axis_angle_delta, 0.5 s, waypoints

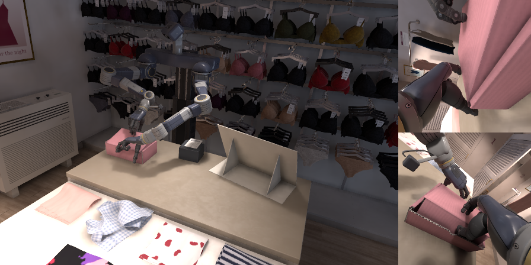R 501 6 112, 29 1 -96, 96 5 29, 36, tips 15 23 124, 24 74 125, 6 75 125, -10 41 61, -22 40 56. L 672 66 56, 47 -25 -84, 10 97 -23, 96, tips 16 12 123, 24 -106 124, 7 -106 125, -10 -40 66, -21 -39 60. Base. Camera 1718 935 820, -83 -36 -41, -43 90 7

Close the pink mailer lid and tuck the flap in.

right position: -1.9 -0.1 -1.8; rotation: -0.05 1.00 0.01 16.4; gripper: 5.6; thumb: 0.0 -1.3 0.1; index: 0.0 0.9 0.1; middle: 0.0 0.7 0.1; ring: 0.0 0.0 0.3; little: 0.1 0.0 0.3
left position: 0.4 0.8 1.7; rotation: 0.09 -0.97 0.22 0.1; thumb: -0.1 -0.1 0.0; index: 0.0 0.0 0.0; middle: 0.0 0.0 0.0; ring: 0.0 0.0 0.0; little: 0.0 0.0 0.0
base: 0.0 0.0 0.0
